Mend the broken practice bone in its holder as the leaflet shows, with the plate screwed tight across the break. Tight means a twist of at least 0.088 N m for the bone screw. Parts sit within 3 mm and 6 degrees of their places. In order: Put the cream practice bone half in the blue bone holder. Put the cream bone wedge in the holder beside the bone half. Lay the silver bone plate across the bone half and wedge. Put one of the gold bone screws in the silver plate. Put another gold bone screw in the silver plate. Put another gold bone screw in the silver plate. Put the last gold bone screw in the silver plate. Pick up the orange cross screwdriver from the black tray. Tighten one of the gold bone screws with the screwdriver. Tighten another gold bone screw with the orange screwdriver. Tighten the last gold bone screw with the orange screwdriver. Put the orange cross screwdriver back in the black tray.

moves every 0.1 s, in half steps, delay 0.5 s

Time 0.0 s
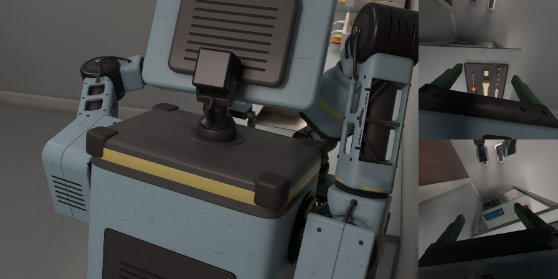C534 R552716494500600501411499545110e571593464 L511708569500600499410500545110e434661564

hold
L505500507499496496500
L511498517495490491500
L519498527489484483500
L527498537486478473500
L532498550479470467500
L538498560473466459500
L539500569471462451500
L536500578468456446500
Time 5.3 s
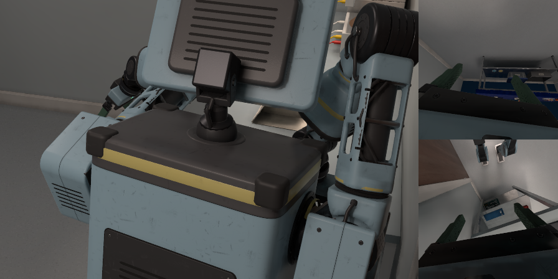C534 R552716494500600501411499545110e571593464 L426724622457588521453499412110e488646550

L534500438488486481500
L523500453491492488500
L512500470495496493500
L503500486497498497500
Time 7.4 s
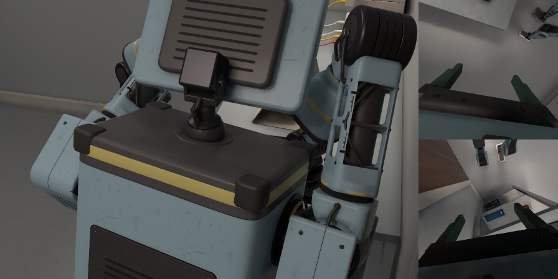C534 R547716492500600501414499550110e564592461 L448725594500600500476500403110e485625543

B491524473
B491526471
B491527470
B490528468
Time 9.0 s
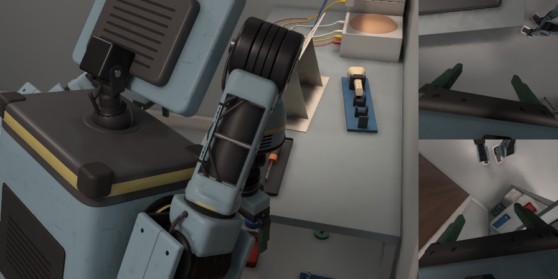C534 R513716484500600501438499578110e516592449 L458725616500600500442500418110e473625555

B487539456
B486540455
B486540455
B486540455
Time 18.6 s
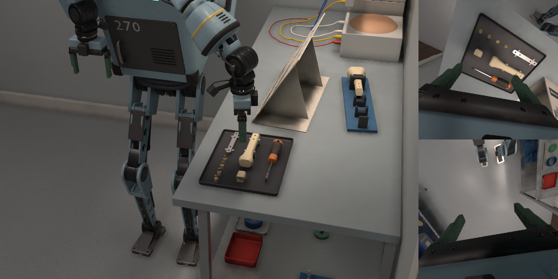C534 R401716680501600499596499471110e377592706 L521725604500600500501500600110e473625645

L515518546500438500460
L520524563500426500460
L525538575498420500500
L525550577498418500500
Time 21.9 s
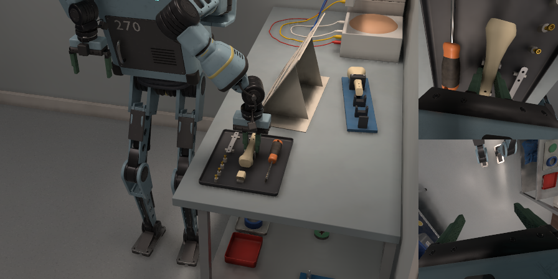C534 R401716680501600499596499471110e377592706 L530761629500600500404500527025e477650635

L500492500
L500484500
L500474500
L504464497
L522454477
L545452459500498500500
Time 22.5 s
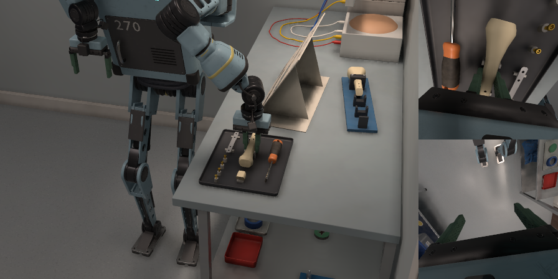C534 R401716680501600499596499471110e377592706 L530761629500600500404500527024e477650635

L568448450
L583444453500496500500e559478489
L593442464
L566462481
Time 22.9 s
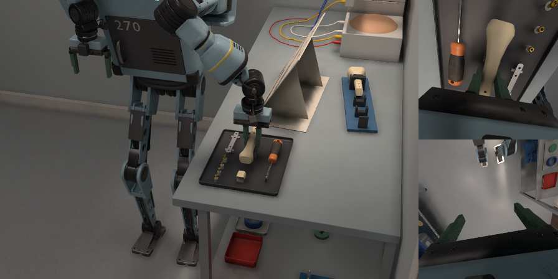C534 R401716681501600499596499471110e377592706 L532753627500600500404500527027e477645636

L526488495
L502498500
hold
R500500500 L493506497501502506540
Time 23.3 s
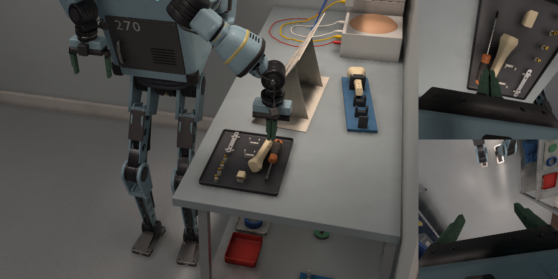C534 R401716680501600499596499471110e377592706 L550741618500600500403500525000e489640634

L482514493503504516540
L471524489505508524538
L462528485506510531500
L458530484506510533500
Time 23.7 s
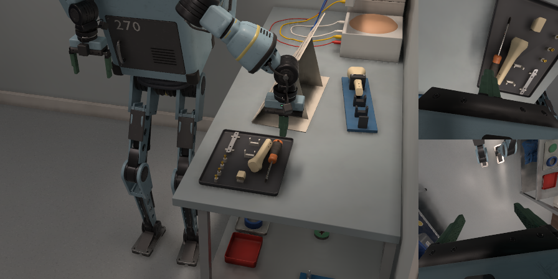C534 R401716680501600499596499471110e377592706 L553739617500600500403500525000e491640633

L458530484507510535500
L462528485506510533500
L469522488505508527500
L478514492503506518500
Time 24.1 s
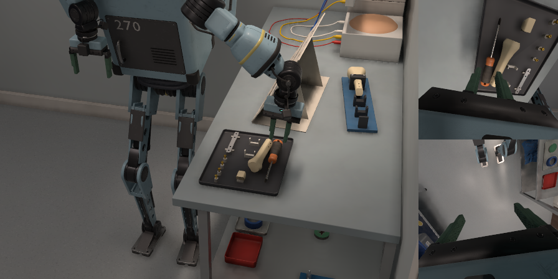C534 R401716680501600499596499471110e377592706 L547743615483598504406483530041e497643632

L489506496500502508500
hold
hold
hold
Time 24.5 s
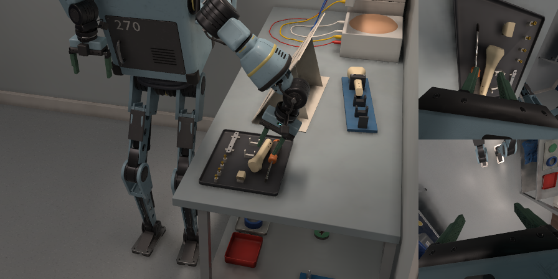C534 R401716680501600499596499471110e377592706 L539749611460591511416459535041e507649630

L496510501
L493518503e487520496
L489524504e479532496
L486528503e483528497
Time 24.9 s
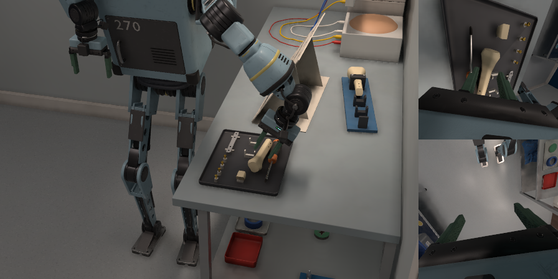C534 R401716681501600499596499471110e377592706 L538750611457590511418456536041e508650630

L488526502e489524498
L491522504e487524498
L492514502e487520498
L496512503e489518498
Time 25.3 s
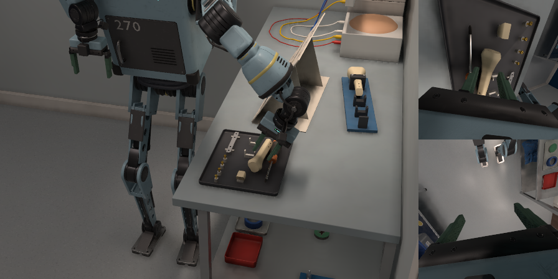C534 R401716681501600499596499471110e377592706 L536754612457590511418456536041e505654629

L498506502e494512499
hold
hold
L500502500502500500460
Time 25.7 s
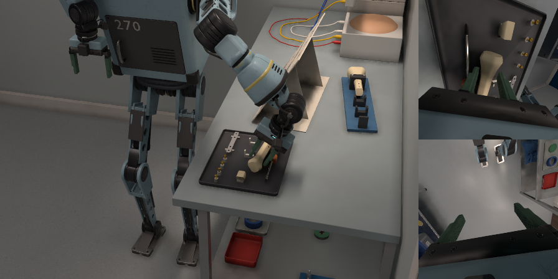C534 R401716680501600499596499471110e377592706 L534758612457590511418456536041e503659629

hold
hold
hold
hold
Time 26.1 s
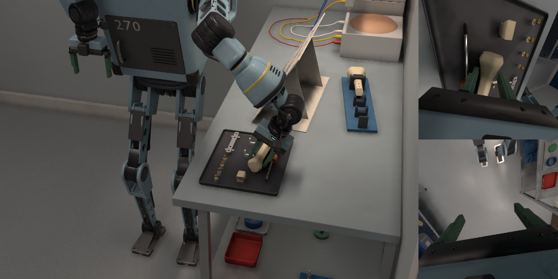C534 R401716681501600499596499471110e377592706 L534759612457590511418456536041e502660629

hold
Le510490500
Le527474501
Le537466501
Le539464503
Le538470505
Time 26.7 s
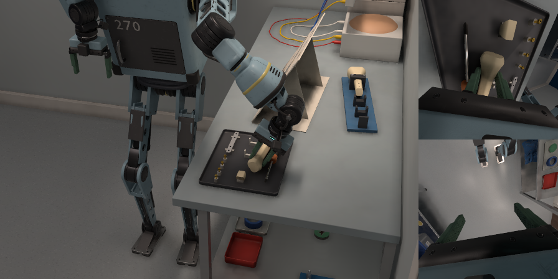C534 R401716680501600499596499471110e377592706 L534759612458590512418456536033e502661629

L500496502
L500490500498500500500e511480504
L500484500499500496500e501476504
L498478500498498490500e480472504
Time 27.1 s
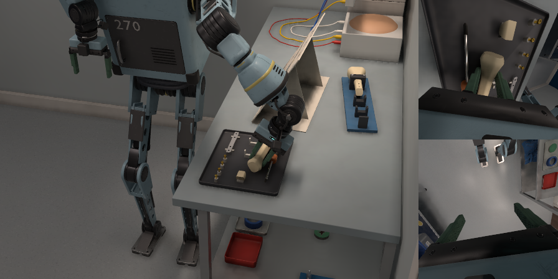C534 R401716680501600499596499471110e377593706 L533759612457590512418456536033e509654629

L496476503494498481500
L495484505492496471500
L491488506492496461500
L488492511491494455500
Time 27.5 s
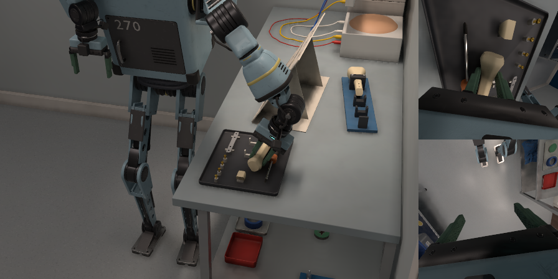C534 R401716680501600499596499471110e377592706 L534758612458590511417457536033e512649630

L486494511489494453500
L486498511487494454500
L486500513487494454500
L488502512488494458500
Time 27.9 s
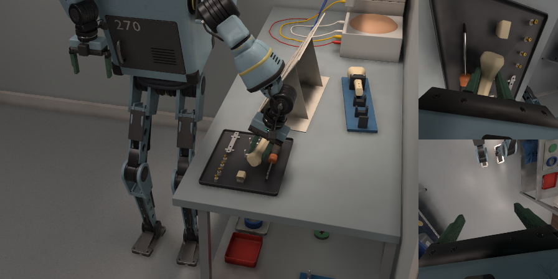C534 R401716680500600499596499471110e377592706 L533754613474596506410474535033e498641632

L492504510489496463500
L493504507491496473500e449516522
L494504503495498483500e474506513
L496504503498500492500
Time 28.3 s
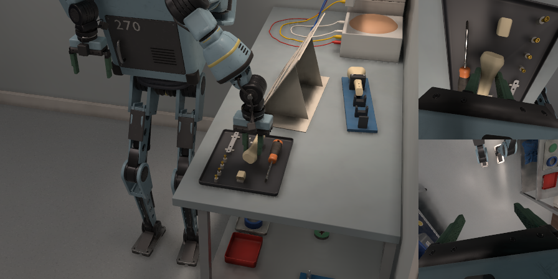C534 R401716680500600499596499471110e377592706 L529753615509600497406510531033e476639638

hold
L500500500500500500500
L500500500
hold
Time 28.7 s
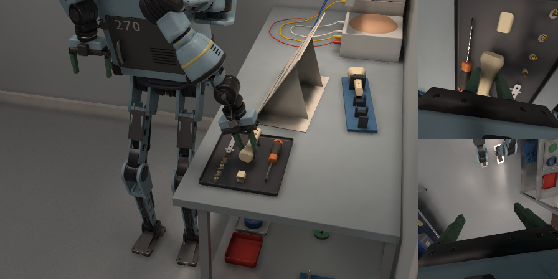C534 R401716680501600499596499471110e377592706 L527754617534594490410535526032e464642643

hold
L500504500502496500500
L500506500504494497500e505504495
L502510502506496497500
L502512500504498499500
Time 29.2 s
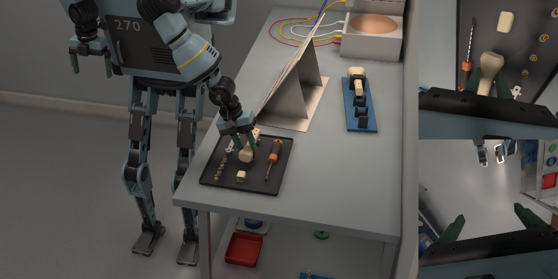C534 R401716680501600499596499471110e377592706 L527754618536593490411537526032e463643643

L500512498
L500514500
L500514502
L500512500
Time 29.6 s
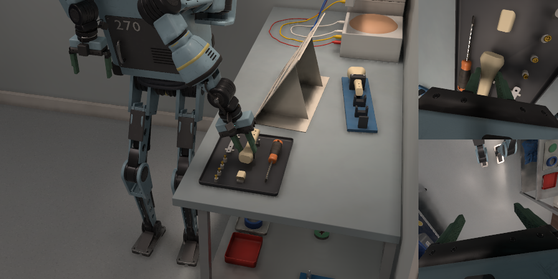C534 R401716680501600499596499471110e377593706 L528756618537593493411538525032e464644642

L500508500
L498506500
hold
hold
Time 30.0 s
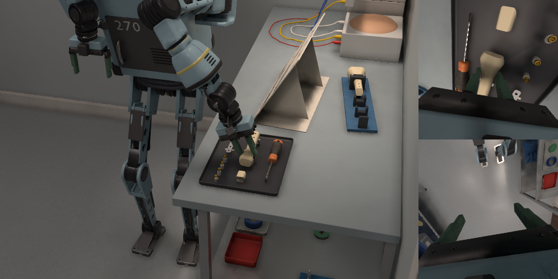C534 R401716680501600499596499471110e377592706 L528759618537593494411538524032e464647641

L498506500500498502510
L498506500500498502508
hold
hold
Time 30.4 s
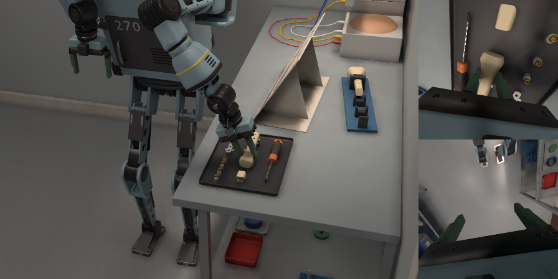C534 R401716681501600499596499471110e377593706 L528759618538592494411538525032e464647641

L498494500
L496488501
L492478502e494480509
L488470502e492466514
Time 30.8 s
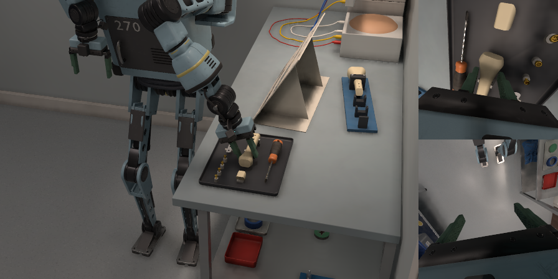C534 R401716680501600499596499471110e377593706 L527760618537593494410537524040e464648641

L494464509501500506505
L506462521503502518500e546440495
L514462530506502529500e567434489
L515466534506502533500e568444491
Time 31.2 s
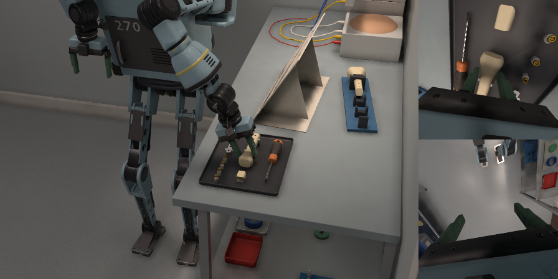C534 R401716680501600499596499471110e377592706 L526757618537593494410537524040e463645642

L513474534506502533500e553466492
L512478528506502529500e541484492
L509488525506502521500e525500491
L507494517503500514500e515504493
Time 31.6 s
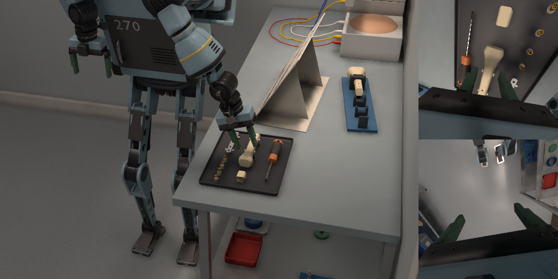C534 R401716680501600499596499471110e377592706 L527749622525597495407526526045e471633642

L504498509502500508500e505506495
L502496502501500504500
hold
hold
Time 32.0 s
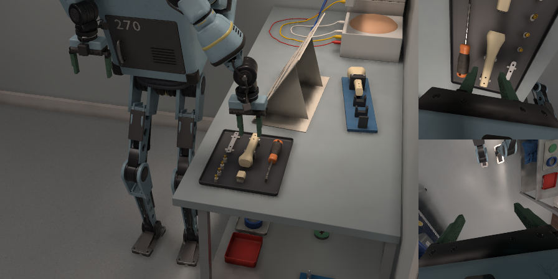C534 R401716680501600499596499471110e377592706 L529744628504600499404504528045e481628641

L500528502e488536488
L502554502e475574478
L502560502e476580480
L500550498e482566489
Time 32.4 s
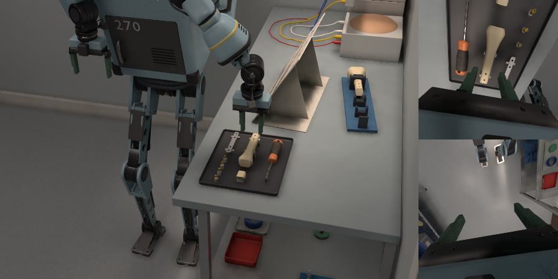C534 R401716681501600499596499471110e377592706 L530744629500600500404500528045e482629640

L498542502e484554493
L500530500e489540496
L500520500
L500512498
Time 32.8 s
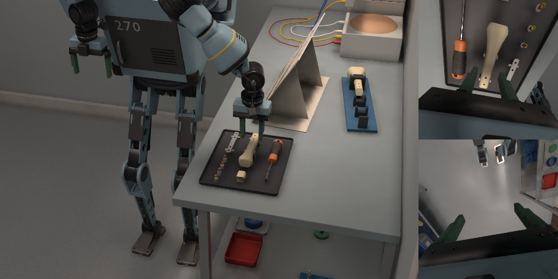C534 R401716680501600499596499471110e377592706 L530753630500600500404500528045e478641637

L500510500
L500506500
hold
hold
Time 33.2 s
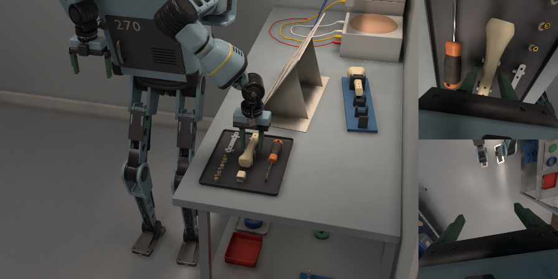C534 R401716680501600499596499471110e377592706 L530760630500600500404500528045e476650635

L500500500500500500460
L500500500500500500460
L500500500500500500461
hold
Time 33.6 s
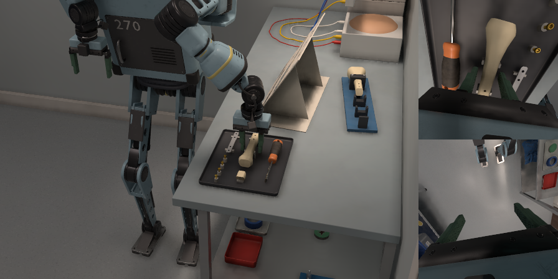C534 R401716680501600499596499471110e377592706 L530761630500600500404500528045e476651635

hold
hold
L500494502
L500486502
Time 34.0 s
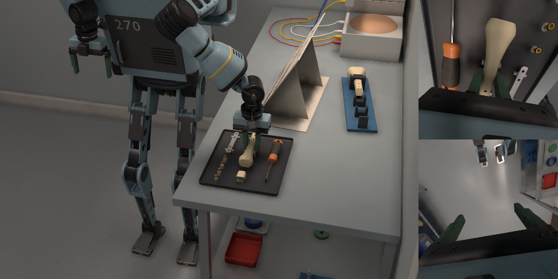C534 R401716680501600499596499471110e377592706 L530761630500600500404500528025e476651635

L500472500
L503462495
L522454477
L545452459500498500500
L569446448
L582444451500498500500
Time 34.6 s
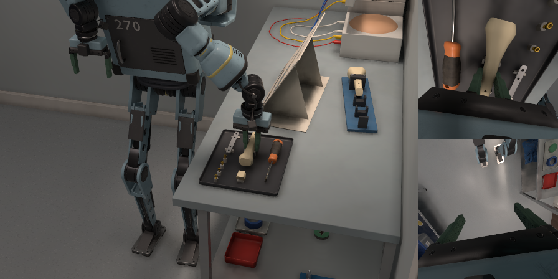C534 R401716680501600499596499471110e377592706 L530759630500600500404500528025e475649636

L593442464500496500500
L599446477500496500500e575484488
L604450492e582484490
L607454508500498500500e582488494
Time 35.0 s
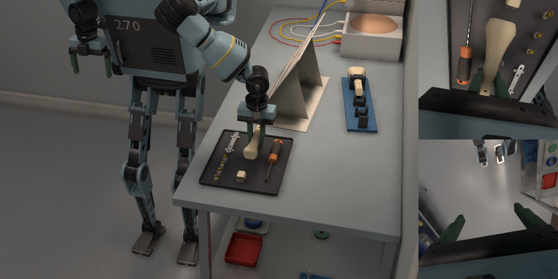C534 R401716681501600499596499471110e377592706 L537749624500600500404500527025e480644635

L607460524500496500500
L605468537
L603474547498498498500
L598478556498496498500
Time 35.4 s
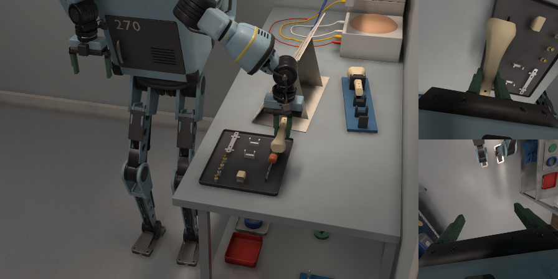C534 R401716680501600499596499471110e377592706 L558736617500600500403500525025e496641632

L593482568500496500500
L588486575
L583490582500498500500
L578492589500496498500
